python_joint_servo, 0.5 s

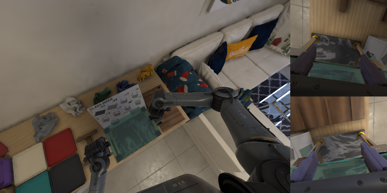R joints 51 32 -88 101 -76 -35 51, 346 -130 225, 0 -1 -100, -97 -23 0, 94. L joints -28 9 -14 122 29 -92 -89, 259 232 224, 1 1 -100, 97 23 1, 94. Torso joints 678. Base. Head -17 68. Camera 215 -17 1026, 37 -11 -92, -30 -96 0
right.servo_j([0.899, 0.561, -1.539, 1.762, -1.333, -0.619, 0.882])
right.gripper.move(0.094)
left.servo_j([-0.492, 0.163, -0.240, 2.123, 0.506, -1.604, -1.553])
left.gripper.move(0.094)
torso.move(0.678)
base.move(0.000, 0.000, 0.000)
head.move(-0.301, 1.179)

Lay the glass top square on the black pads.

right.servo_j([1.036, 0.633, -1.652, 1.856, -1.272, -0.506, 0.912])
left.servo_j([-0.525, 0.128, -0.147, 2.213, 0.495, -1.675, -1.639])
torso.move(0.677)
